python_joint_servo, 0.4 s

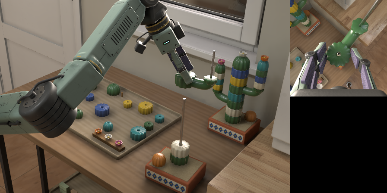R joints 94 111 -60 89 -91 99 -133, 631 -411 360, 34 -37 -86, -73 -68 1, 54. Torso joints 583. Base. Camera -208 -955 860, 67 54 -50, 64 -77 3
arm.servo_j([1.634, 1.945, -1.043, 1.561, -1.583, 1.726, -2.327])
arm.gripper.move(0.054)
torso.move(0.583)
base.move(0.000, 0.000, 0.000)

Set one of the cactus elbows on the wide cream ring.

arm.servo_j([1.645, 1.920, -1.060, 1.601, -1.599, 1.707, -2.315])
arm.gripper.move(0.043)
